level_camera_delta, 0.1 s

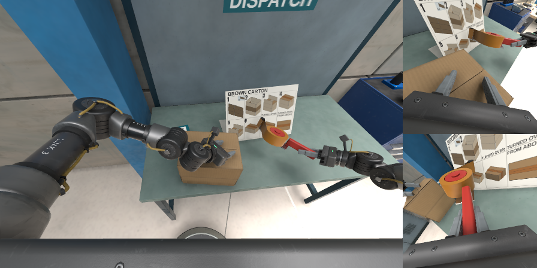R 473 596 375, -74 41 53, 66 34 67, 22. L 107 530 347, 63 57 53, 65 0 -76, 59. Base. Head 0 52. Camera 1588, 0 78 62, 100 0 0

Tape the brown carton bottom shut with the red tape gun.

R464453521486489509478 L499508500499500502500 B500500500
